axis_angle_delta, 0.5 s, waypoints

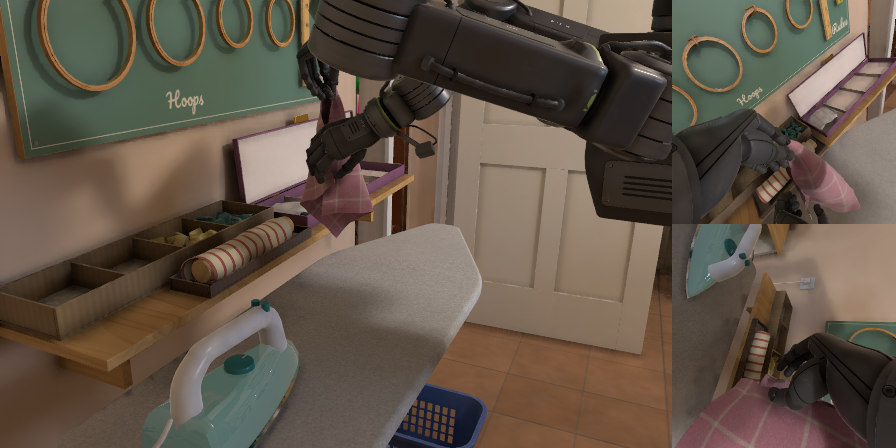R 513 107 1154, 57 -36 -74, 53 85 0, 23, tips 12 22 104, 18 58 105, 3 58 105, -11 58 102, -23 60 92. L 533 70 1286, 1 -27 -96, -97 23 -7, 0, tips 14 -40 105, 19 -46 107, 3 -35 103, -11 -38 103, -23 -40 92. Base. Camera 37 911 1366, 48 -82 -30, -87 -50 0

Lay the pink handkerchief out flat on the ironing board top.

right position: 0.5 -0.2 -0.7; rotation: 0.42 -0.29 0.86 0.1; thumb: 0.1 0.0 -0.1; index: 0.0 0.0 0.0; middle: 0.0 0.1 0.0; ring: 0.0 0.1 0.0; little: 0.0 0.0 0.0
left position: 0.0 0.0 0.0; thumb: 0.1 -2.3 -1.1; index: -0.3 1.9 -0.8; middle: 0.1 0.1 -0.1; ring: 0.0 -0.1 0.0; little: 0.0 0.0 0.0
